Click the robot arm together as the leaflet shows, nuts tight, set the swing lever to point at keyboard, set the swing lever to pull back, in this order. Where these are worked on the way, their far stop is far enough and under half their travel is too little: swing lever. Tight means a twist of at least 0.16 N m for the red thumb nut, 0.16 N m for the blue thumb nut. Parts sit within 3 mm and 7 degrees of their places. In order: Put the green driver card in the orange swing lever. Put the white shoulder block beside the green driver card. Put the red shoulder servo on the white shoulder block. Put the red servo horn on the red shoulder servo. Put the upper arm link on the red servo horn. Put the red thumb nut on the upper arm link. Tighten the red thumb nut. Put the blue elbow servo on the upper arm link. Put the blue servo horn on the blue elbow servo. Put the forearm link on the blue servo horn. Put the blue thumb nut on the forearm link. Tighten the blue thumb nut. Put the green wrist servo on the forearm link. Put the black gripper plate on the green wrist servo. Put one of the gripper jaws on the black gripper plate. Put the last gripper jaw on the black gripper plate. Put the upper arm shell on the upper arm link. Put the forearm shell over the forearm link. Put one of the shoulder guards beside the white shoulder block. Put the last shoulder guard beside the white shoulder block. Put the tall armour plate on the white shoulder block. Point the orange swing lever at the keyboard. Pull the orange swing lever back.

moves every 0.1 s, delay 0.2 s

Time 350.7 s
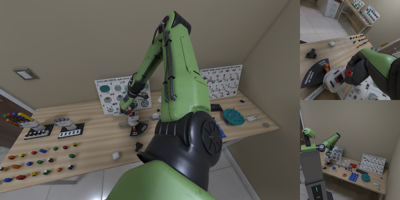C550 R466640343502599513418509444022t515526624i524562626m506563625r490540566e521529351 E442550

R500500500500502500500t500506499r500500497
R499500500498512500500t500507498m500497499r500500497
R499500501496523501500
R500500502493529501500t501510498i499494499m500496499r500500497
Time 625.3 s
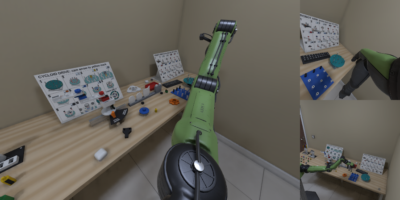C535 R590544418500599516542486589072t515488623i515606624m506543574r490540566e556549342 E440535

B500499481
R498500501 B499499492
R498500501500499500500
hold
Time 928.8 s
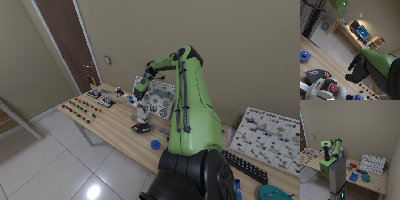C538 R483595381475597498449485415006t515532624i516562626m507543573r490540566e534528344 E445538

R500446492496499497500
R503446491496499497500
R505447489496499496500
R507447487497499496500
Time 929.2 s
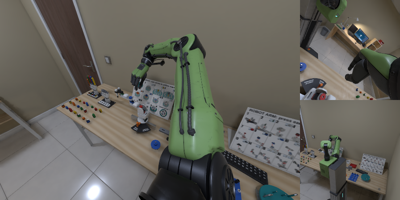C538 R483572378478597493449483416006t515532624i516562626m507544574r490540566e533519341 E445538

R509449486497499496500
R511451486497499496500
R512455486498499495500
R510467489
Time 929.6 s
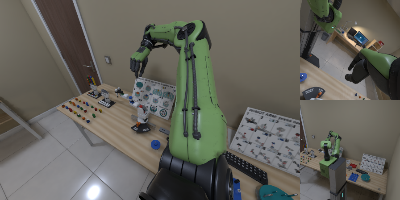C538 R487551373484598489449483416006t515532624i516562626m507544574r490540566e533511337 E445538

R505485493499500498500
hold
hold
hold
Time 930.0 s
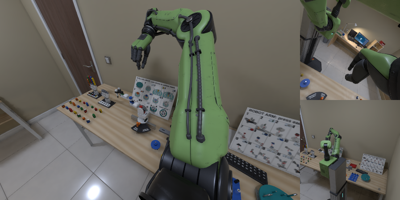C538 R489542370488599488449484416006t515532624i516562626m507544574r490540566e533508334 E445538

hold
hold
Rt500495501i500507501m499500504
R500500500t499482502i499521502m499504521
Rt500468501i505534500m498525542
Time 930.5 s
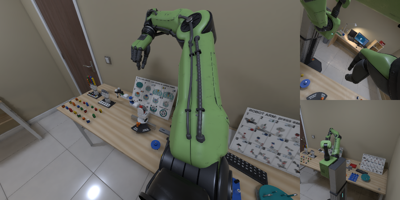C538 R490542370488599488449483416008t515531624i516563626m506544575r490540566e533508335 E445538

Rt500465498i506532498m499548544
Rt501473497i506522497m499555527
Rt500486497i504511497m502534507
Ri503504499m502518500
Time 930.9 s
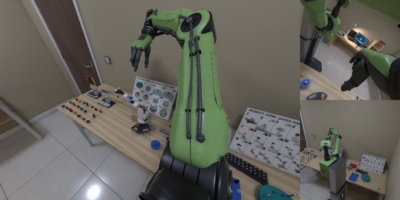C538 R490542369488599488449483416088t515493624i521602625m504589626r490540566e534508334 E445538

hold
hold
hold
hold
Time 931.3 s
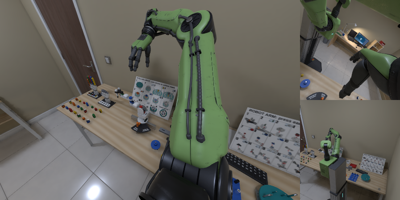C538 R490542370488599488449483416096t515488623i524605624m506606626r490540566e534508334 E445538

hold
R500498500
R500493500e500493500
R500486500e500485500
R499479500e500479500
R499475499e499476499
R499471500e499474499
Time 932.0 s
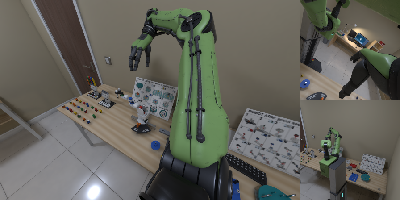C538 R490542370488598488449483416096t515488623i524605624m506606626r490540566e534507334 E445538

R499472500e499475499
R499474500e500476499
R499476500e500477500
R500476500e500477500
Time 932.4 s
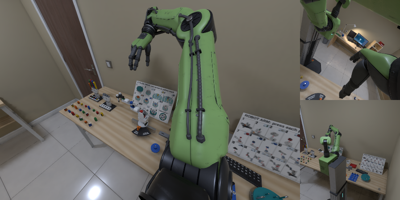C538 R490541369488599489449484416096t515488623i524605624m506606626r490540566e533506334 E445538

R500476501e500477500
R499477501e500477500
R499476500e500477500
R499478500e500478500
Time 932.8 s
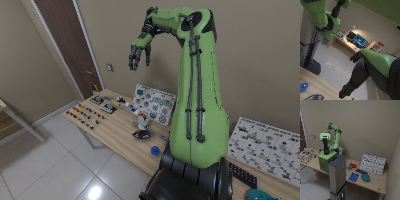C538 R490541370488599489449484416096t515488623i524605624m506606626r490540566e533506334 E445538

R499483500e501480502
R499491500e501488501
R500497500
hold
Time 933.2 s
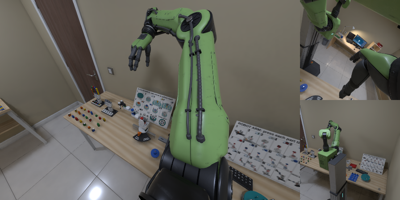C538 R489542370488599488449483416096t515488623i524605624m506606626r490540566e533508335 E445538

hold
hold
hold
hold
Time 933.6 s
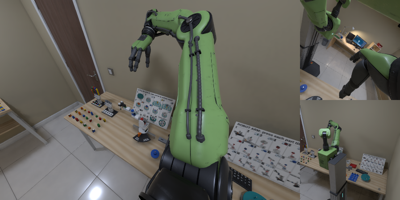C538 R490542370488598488449483416096t515488623i524605624m506606626r490540566e534508335 E445538

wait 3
B504500501
B511500502
B520500504
B528500507
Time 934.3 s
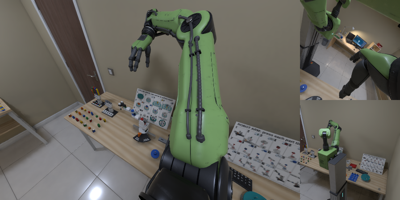C538 R489542370487598488449483416096t515488623i524605624m506606626r490540566e533508335 E445538

B537500510
B545501511
B551501512
B557501512
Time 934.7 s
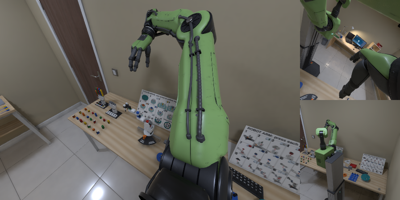C538 R489542370487598488449483416096t515488623i524605624m506606626r490540566e533508335 E445538

B563501513
B567501514
B570501514
B573501515
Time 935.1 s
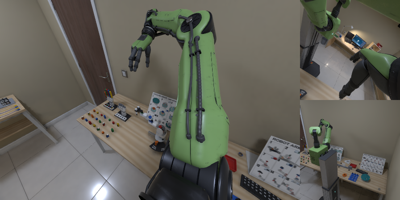C538 R490542370488598488449483416096t515488623i524605624m506606626r490540566e533508335 E445538

B574501516
B573501516
B573501515
B571501515
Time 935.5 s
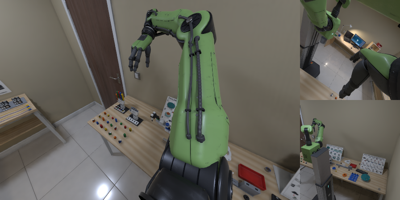C538 R490543369488598488449483416096t515488623i524605624m506606626r490540566e534508334 E445538

B567501515
B562501514
B557501512
B551501510
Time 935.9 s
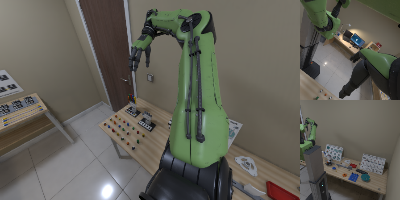C538 R490543369488598488449483416096t515488623i524605624m506606626r490540566e534508334 E445538

B544500508
B537500507
B529500506
B520500506
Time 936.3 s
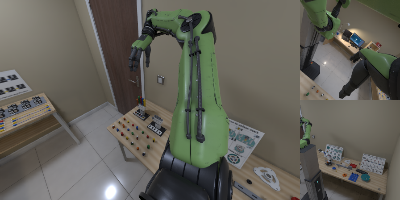C538 R490543369488598488449483416096t515488623i524605624m506606626r490540566e534508334 E445538

B512500503
B504500500
B500500493
B499500484
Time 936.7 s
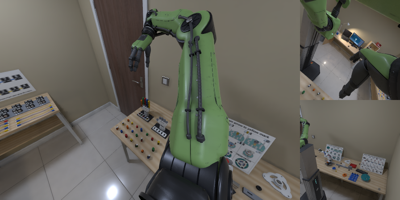C538 R490543369488599488449483416096t515488623i524605624m506606626r490540566e534508334 E445538

B500500475
R500500501 B500500466
R500500501 B500500458
B500500450
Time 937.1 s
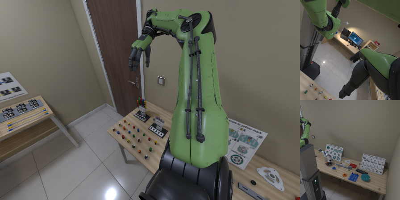C538 R490542370488598488449483416096t515488623i524605624m506606626r490540566e534508335 E445538

R502499499 B500500444
R502499499 B500500437
B500500431
B500500427
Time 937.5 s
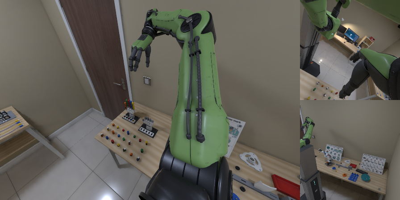C538 R490542370488598488449483416096t515488623i524605624m506606626r490540566e534508335 E445538

R500500500 B500500422
B500500419
B500500416
B500500414
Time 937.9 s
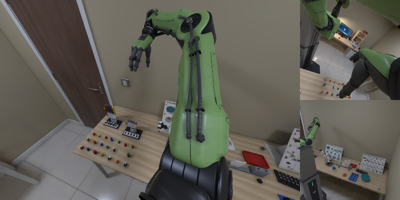C538 R490542370488598488449483416096t515488623i524605624m506606626r490540566e534508334 E445538

R500499499 B500500413
B500500414
B500500415
B500500416
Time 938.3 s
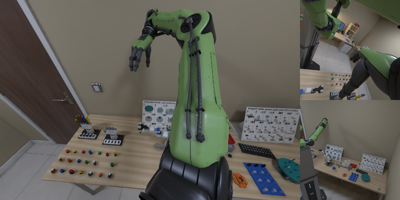C538 R490542370488598488449483416096t515488623i524605624m506606626r490540566e534508334 E445538

B500500419
B500500424
B500500429
R499500499 B500500435
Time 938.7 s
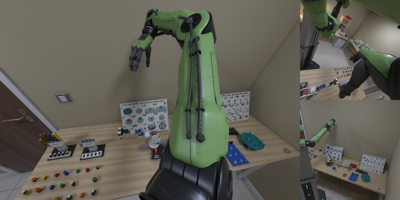C538 R490542370488598488449483416096t515488623i524605624m506606626r490540566e533508334 E445538

B500500441
B500500447
B500500455
R499500499 B500500463
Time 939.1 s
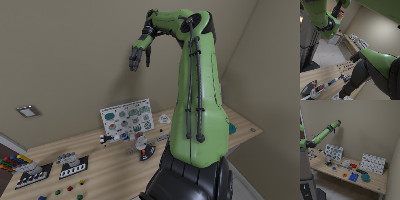C538 R490542370488598488449483416096t515488623i524605624m506606626r490540566e533508335 E445538

R498500499 B500500471
B500500480
B500500489
R498500499
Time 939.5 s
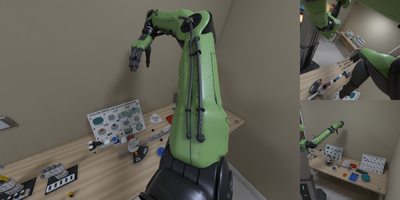C538 R490542370488598488449483416096t515488623i524605624m506606626r490540566e533508335 E445538

hold
hold
hold
hold
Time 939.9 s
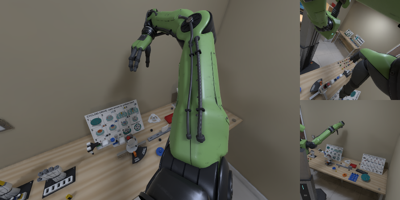C538 R490542369488598488449483416096t515488623i524605624m506606626r490540566e534508334 E445538

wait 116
R500501500
hold
hold
hold
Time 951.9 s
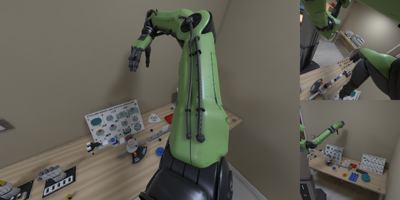C538 R490543370488598488449483416096t515488623i524605624m506606626r490540566e534508335 E445538

R500500499
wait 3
R498515507499506500500t500510502i500495501m500495500
R496530515497512501500t500517502i500488501m500488500
R496541520496516501500t500516501i500489500
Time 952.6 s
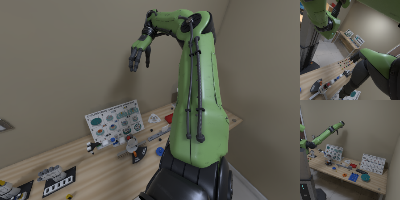C538 R489545371487598487447483417096t515490623i524604625m506605626r490540566e534509335 E445538

R497544522496518501500t500511500i500493499m500489500
R498545522496519500500t500510499i500491499m500489499
R499545519496519500500t500514500i500488500m500489500
R500544518495519500500t500514500i500488500m500488500
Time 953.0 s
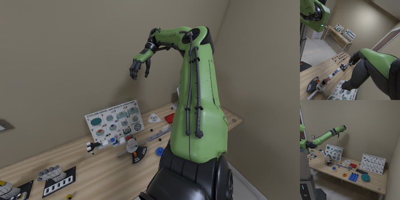C538 R488563379483597485428477434066t515508624i524590625m506590625r490540566e538519340 E445538

R502544517495519499500t500511500i500488500m500488500
R503544517495519499500t500509500i500488500m500488500
R505544516495519499500t500509500i500488500m500488500
R506544514495519499500t500499500i500498500m500497500
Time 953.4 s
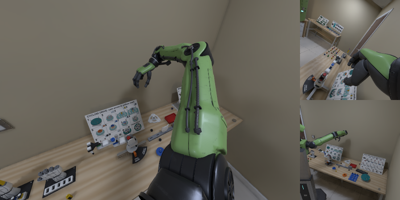C538 R488581386480596482413474458035t515524624i524573625m506574625r490540566e544529343 E445538

R508544513495518498500t501504499i500497499m500497499r500500499
R509543512496518498500t500502500i500496500m500496500r500500501
R510543511496518498500t500502500i500498500m500498500r500500501
R512543509495519498500t500505499i500497500m500497499r500500499
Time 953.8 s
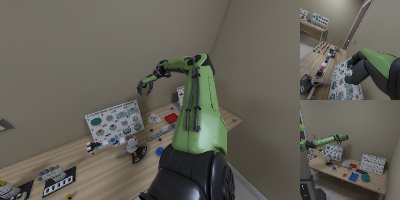C538 R492600391477595481405474485024t515528624i524567625m506567625r490540565e549538344 E445538

R514543508495519498500t500501500i500499500m500499500r500500499
R516542507495519498500t500504499i500497499m500497499
R517542506495518497500t500499500i500499500m500498500r500500501
R518541504495518497500t500501500i500499500m500499500
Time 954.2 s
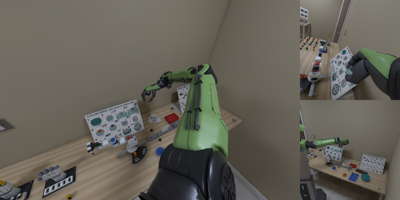C538 R497618394474595480404477513019t515531624i524564625m506565625r490540565e555548343 E445538

R520541503495519497500t500498501
R521540501496519497500t500502500m500499500
R523540499496518497500t500499500i500501500m500501500
R524539498495518496500i500500501m500500501
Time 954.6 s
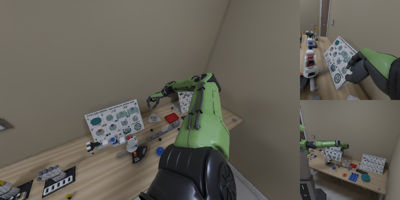C538 R506634396473594480410483540017t515531624i524563625m506563625r490540566e561556341 E445538

R525539497495519496500
R526538495496519496500i500499500
R528537493496518496500
R530536491496518496500
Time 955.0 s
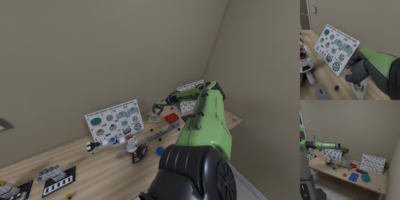C538 R516651394473594481423491564018t515530624i524563626m506564626r490540566e567563337 E445538

R530535490496518496500
R529533490497517495500
R525530490498515494500
R516525492503511491500
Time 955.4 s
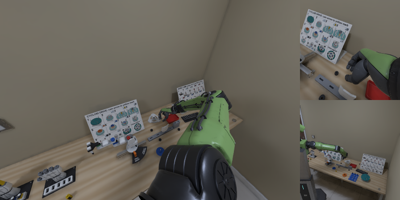C538 R529666391473595483442499582018t515530624i524563625m506564626r490540566e573570332 E445538

R507519495507507489500
R501510497506503492500
hold
hold
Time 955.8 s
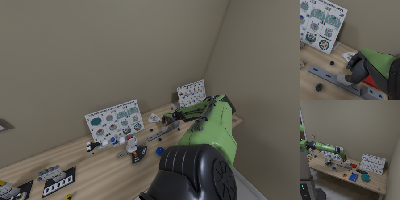C538 R534674388483598491452500588018t515530624i524563625m506564626r490540566e575572329 E445538

hold
hold
R502500500500500499500
R503500500500499498500
hold
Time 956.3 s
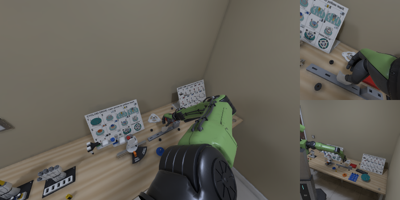C538 R534674388484598492452500588018t515530624i524563625m506564626r490540566e575572329 E445538

R501500500
hold
hold
hold
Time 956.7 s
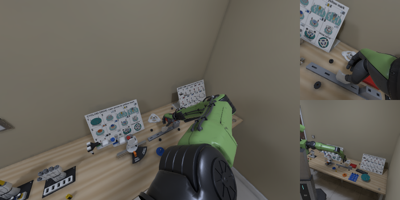C538 R535674389486599492451500587018t515530624i524563625m506564626r490540566e575572330 E445538

R499505500e500506500
R499514500e500514500
R500521500e500522500
R500523501e500523500
R500519501e500520500
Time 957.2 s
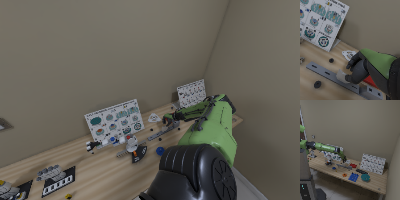C538 R535674389485599492451500587018t515530624i524563625m506564626r490540566e575573330 E445538

R499511500e500512500
hold
hold
hold
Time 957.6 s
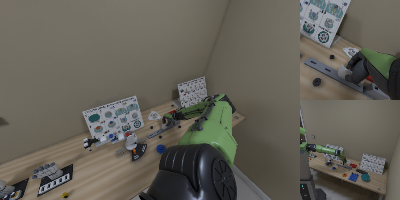C538 R534674389485599491451500587018t515530624i524563625m506564626r490540566e575571330 E445538

hold
Ri500499500m500498499
Rt500504500i500495500m500494499
hold
Ri500495500m500496500
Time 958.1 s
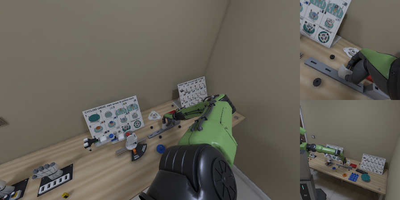C538 R534674389485599491451500587017t515530624i524562625m506562625r490540566e575572330 E445538

Rt500503501i500495500m500496501
Rt500503501i500495500m500496501
Rt500504500i500494500m500495500
Rt500504500m500495500
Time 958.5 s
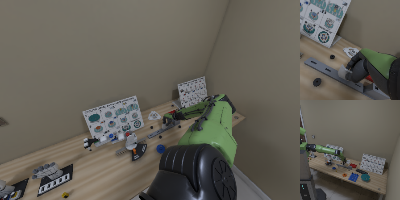C538 R534674389485599492451500587006t515535625i524556626m506556626r490540566e575572330 E445538

Rt500506498i499498499m500498499
Rt501511496i498497497m500497497r500500497
Rt501515494i498495497m499496496
Rt501512496m499495497r500500497
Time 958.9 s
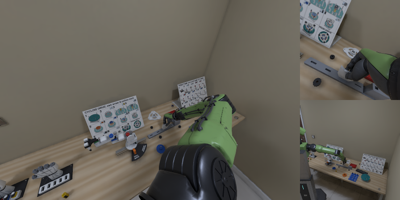C538 R534674389485599492451500587003t515536625i524553626m506554626r490540566e575572330 E445538

Rr500500497
hold
Rr500500497
hold
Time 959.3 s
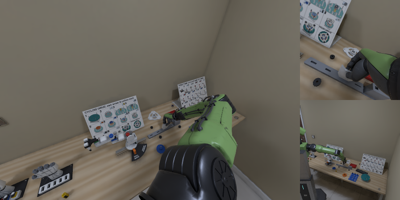C538 R534674389485599492451500587002t515537624i524554625m506554625r490540562e575572330 E445538

R500497500r500501497e500497500
R500490500e500491500
R500483500e500484499
R500480499r500501498e501481499
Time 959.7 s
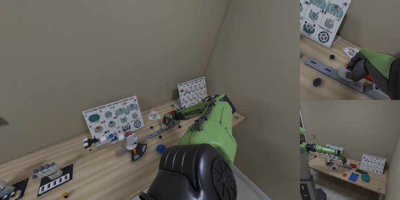C538 R534674389485599491451500587002t515537624i524554625m506554625r490541558e575571330 E445538

R500484499e501485499
hold
hold
hold
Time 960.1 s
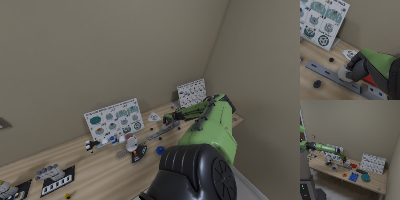C538 R535674389485599492451500587002t515537624i524554625m506554625r490542556e575572330 E445538

hold
hold
R501493501496499506500
R500486502491498512500
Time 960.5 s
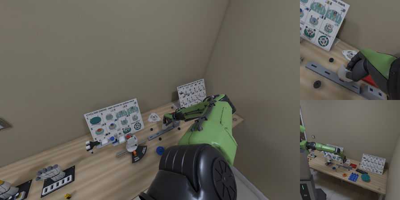C538 R535674389485599492451500587002t515537624i524554625m506554625r490542556e575572329 E445538

R494478503490495514500
R484473502493491512500
R473471501497486508500
R464471500500483504500
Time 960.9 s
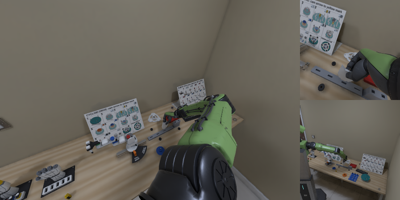C538 R532667389471594480446502584002t515537624i524554625m506554625r490542556e573571331 E445538

R460472498501482502500
R460472496502482502500
R462472494502481502500
R464473491502481502500
